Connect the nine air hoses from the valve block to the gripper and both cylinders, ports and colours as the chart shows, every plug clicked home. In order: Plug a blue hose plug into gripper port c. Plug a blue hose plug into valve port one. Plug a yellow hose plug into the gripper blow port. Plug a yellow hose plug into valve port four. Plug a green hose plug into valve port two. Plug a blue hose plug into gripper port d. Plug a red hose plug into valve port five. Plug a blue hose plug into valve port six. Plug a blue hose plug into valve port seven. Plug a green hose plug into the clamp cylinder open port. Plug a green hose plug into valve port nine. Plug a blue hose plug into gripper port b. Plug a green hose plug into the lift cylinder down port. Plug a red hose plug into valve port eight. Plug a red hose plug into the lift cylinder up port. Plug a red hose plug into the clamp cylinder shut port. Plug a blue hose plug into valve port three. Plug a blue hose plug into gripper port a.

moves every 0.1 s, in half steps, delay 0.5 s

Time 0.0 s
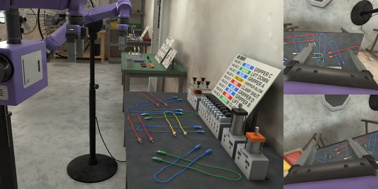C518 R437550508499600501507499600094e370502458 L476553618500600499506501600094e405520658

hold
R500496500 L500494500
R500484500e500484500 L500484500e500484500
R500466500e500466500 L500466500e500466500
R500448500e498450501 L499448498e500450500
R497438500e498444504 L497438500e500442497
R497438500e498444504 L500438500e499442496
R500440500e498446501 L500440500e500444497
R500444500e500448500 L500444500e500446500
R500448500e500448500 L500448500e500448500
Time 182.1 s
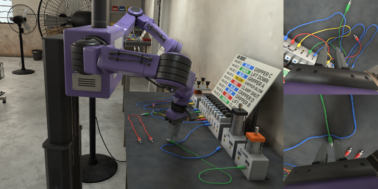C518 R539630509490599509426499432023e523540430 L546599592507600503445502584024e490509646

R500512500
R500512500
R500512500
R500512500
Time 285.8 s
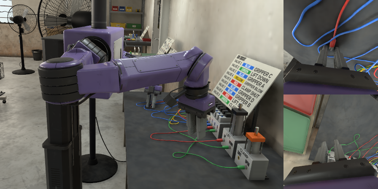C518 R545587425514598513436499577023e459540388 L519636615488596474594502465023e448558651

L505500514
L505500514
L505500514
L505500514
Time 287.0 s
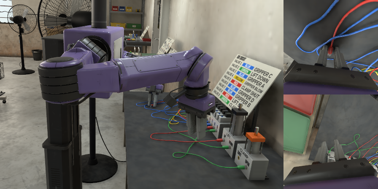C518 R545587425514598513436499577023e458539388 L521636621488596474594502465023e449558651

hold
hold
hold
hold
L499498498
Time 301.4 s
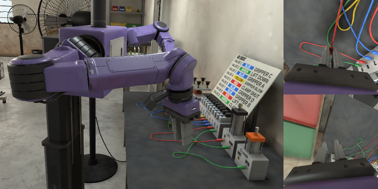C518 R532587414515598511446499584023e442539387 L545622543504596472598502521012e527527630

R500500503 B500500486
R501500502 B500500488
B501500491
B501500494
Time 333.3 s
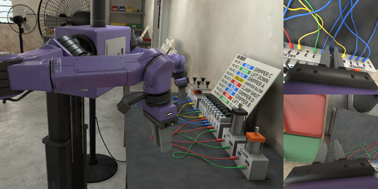C518 R518587404516598509457499590023e426539389 L565616597528596503486501599012e483557646

L538538467
L540546480
L538550487
L530544493
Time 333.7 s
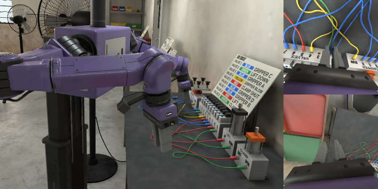C518 R518587404516598509457499590023e426539389 L568617585527596501490501600012e499549646

L520534497
L510518500
L504508502
hold
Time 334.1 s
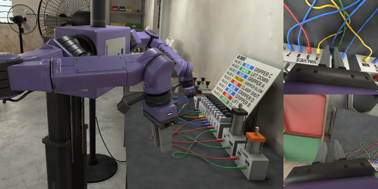C518 R518587404516598509457499590023e426539389 L574623578528596501491501600012e515538641

hold
hold
L503498500
L507498500
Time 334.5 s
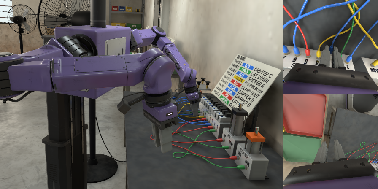C518 R519587404516598509457499590023e426539389 L578630577528596501492502600012e522534636

L510496500
L512496499
L512496499
L512496499
L510498500
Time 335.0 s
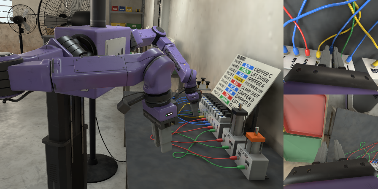C518 R518587404516598509457499590023e426539389 L579630577528596501492502600012e522534636

L507500500
L506500501
L506500501
hold
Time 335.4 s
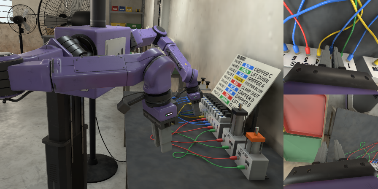C518 R518587404516598509457499590023e426539389 L581629577528596501492502600012e523533635

L506500501
L506500501
L507500500
L508500501
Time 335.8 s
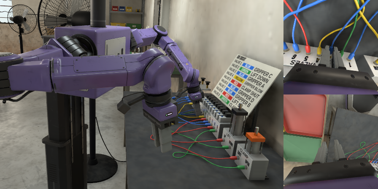C518 R518587404516598509457499590023e426539389 L582629577528596501492502600012e524533634

L508500501
L508500501
L510500500
L510500500
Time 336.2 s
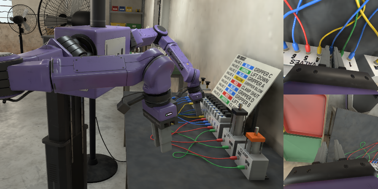C518 R518587404516598509457499590023e426539389 L583629577528596500492502600012e525533634

L513500500
hold
L513500500
L516500501
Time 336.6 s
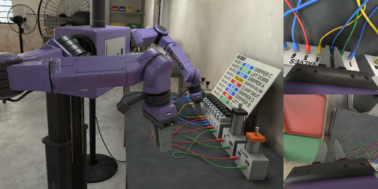C518 R518587404516598509457499590023e426539389 L583629577528596500492502600012e525532634

hold
L517500500
L516500501
hold
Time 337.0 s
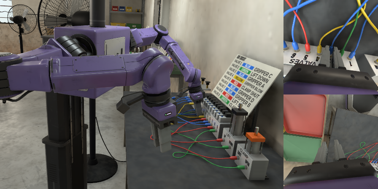C518 R518587404516598509457499590023e426539389 L583629577527596501492502600012e526532633

hold
hold
hold
L510500500
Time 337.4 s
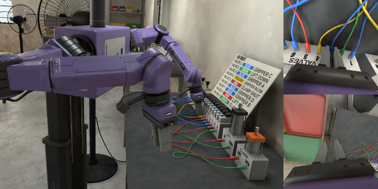C518 R518587404516598509457499590023e426539389 L584629577527596501492502600012e526532633

L507500500
L504500499
L500500500
L497500500
L494500499
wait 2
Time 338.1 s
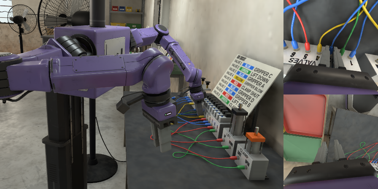C518 R518587404516598509457499590023e426539389 L584629577527596501492502600012e526532633

hold
hold
hold
L496500498500500503515
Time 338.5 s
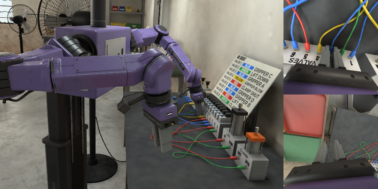C518 R519587404516598509457499590023e426539389 L584629577528596501492502600012e526532633

L497500500500500503511
hold
L501498502500500500500
L497488500
L490472500
L476454505
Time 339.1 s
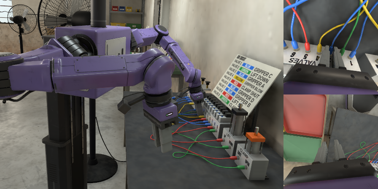C518 R519587404516598509457499590023e426539389 L584629577528596501492502600026e526532634

L461442512500498500500
L446440525500494500500
L440446537500492500500
L445462556501488502500
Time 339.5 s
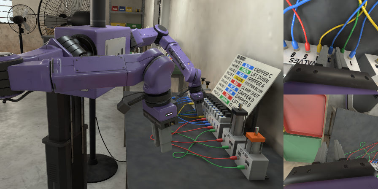C518 R518587404516598509457499590023e426539389 L584629577528596501492502600023e525532634

L457476572501484502500
L469490588503478500500
L475498596503476500500
L477504602503476500500e405558493
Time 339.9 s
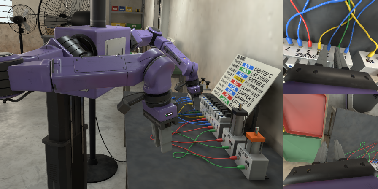C518 R518587404516598509457499590023e426539389 L579620579528596501491502600023e515537641

L478504604501476502500
L479504606501476502500
L482504606501474502500
L481504604503474500500e439524485
